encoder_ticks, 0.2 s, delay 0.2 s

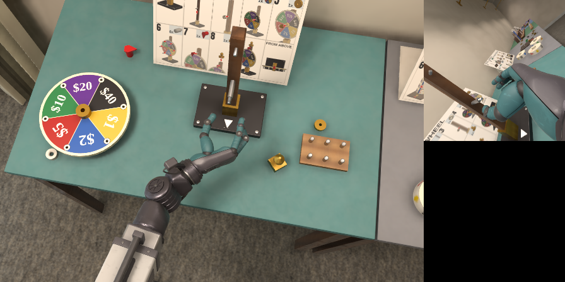R joints 4 74 19 64 34 29, 732 -137 226, 100 5 -2, 5 -100 2, 53, tips 15 13 122, 21 83 123, 4 81 123, -13 79 120, -27 82 106. Torso joints 703. Base. Camera 380 -190 1131, 31 8 -95, 24 -97 0
2098,2885,19,2774,2430,2379,53,15,13,122,21,83,123,4,81,123,-13,79,120,-27,82,106,703,0,0,2048

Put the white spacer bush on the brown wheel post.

2098,2885,19,2775,2430,2379,93,15,-10,122,24,104,119,6,105,123,-9,33,84,-18,34,76,703,0,0,2048
